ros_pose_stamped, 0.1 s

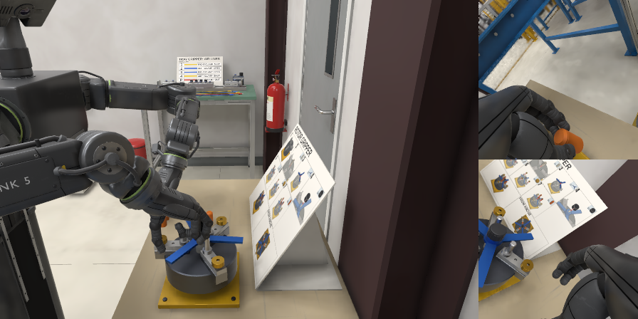R 443 -302 210, 0 0 -100, 91 42 0, 51, tips 13 7 104, 20 71 105, 5 71 105, -8 34 55, -18 33 50. L 355 -73 124, 0 0 -100, 41 91 0, 13, tips 13 -24 104, 20 -50 105, 6 -50 105, -8 -35 49, -18 -33 44. Base. Camera 535 -759 542, 1 93 -38, 100 -2 -1
right_pose: {position: {x: 0.4426, y: -0.3017, z: 0.2104}, orientation: {x: 0.539, y: 0.842, z: -0.001, w: 0.001}}
right_gripper: {position: 0.0508}
right_thumb: {thumb_x: 0.0125, thumb_y: 0.0073, thumb_z: 0.1038}
right_index: {index_x: 0.0202, index_y: 0.0705, index_z: 0.1052}
right_middle: {middle_x: 0.0055, middle_y: 0.0707, middle_z: 0.1049}
right_ring: {ring_x: -0.0083, ring_y: 0.0343, ring_z: 0.0553}
right_little: {little_x: -0.0182, little_y: 0.0327, little_z: 0.0503}
left_pose: {position: {x: 0.3554, y: -0.0732, z: 0.1238}, orientation: {x: -0.210, y: -0.978, z: -0.002, w: 0.000}}
left_gripper: {position: 0.0132}
left_thumb: {thumb_x: 0.0128, thumb_y: -0.0239, thumb_z: 0.1041}
left_index: {index_x: 0.0198, index_y: -0.0495, index_z: 0.1049}
left_middle: {middle_x: 0.0059, middle_y: -0.0498, middle_z: 0.1051}
left_ring: {ring_x: -0.0083, ring_y: -0.0347, ring_z: 0.0491}
left_little: {little_x: -0.0176, little_y: -0.0330, little_z: 0.0441}
base: {forward: 0.0000, left: 0.0000, turn_left: 0.000}

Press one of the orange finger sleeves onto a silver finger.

right_pose: {position: {x: 0.4424, y: -0.3016, z: 0.2105}, orientation: {x: 0.539, y: 0.842, z: -0.001, w: 0.001}}
right_gripper: {position: 0.0511}
right_thumb: {thumb_x: 0.0119, thumb_y: 0.0074, thumb_z: 0.1037}
right_index: {index_x: 0.0202, index_y: 0.0703, index_z: 0.1050}
right_middle: {middle_x: 0.0055, middle_y: 0.0715, middle_z: 0.1044}
right_little: {little_x: -0.0177, little_y: 0.0328, little_z: 0.0498}
left_pose: {position: {x: 0.3845, y: -0.1133, z: 0.1579}, orientation: {x: -0.178, y: -0.984, z: 0.000, w: -0.003}}
left_gripper: {position: 0.0000}
left_thumb: {thumb_x: 0.0138, thumb_y: -0.0399, thumb_z: 0.0991}
left_index: {index_x: 0.0187, index_y: -0.0415, index_z: 0.1024}
left_middle: {middle_x: 0.0048, middle_y: -0.0413, middle_z: 0.1011}
left_ring: {ring_x: -0.0082, ring_y: -0.0354, ring_z: 0.0474}
left_little: {little_x: -0.0175, little_y: -0.0338, little_z: 0.0432}
base: {forward: -0.0002, left: 0.0002, turn_left: 0.001}
